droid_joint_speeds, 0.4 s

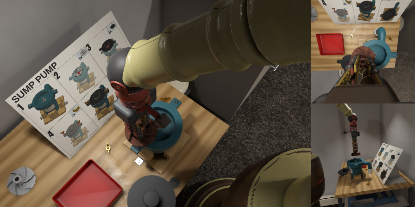R joints -27 3 33 104 -1 40 13, 454 214 244, 0 -1 -100, 26 -97 1, 24. Torso joints 259. Camera 208 336 942, 36 -25 -90, -59 -81 -1

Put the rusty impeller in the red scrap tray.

[-0.39, 0.25, -0.03, -0.26, 0.00, 0.04, 0.39, 0.92, 0.000]
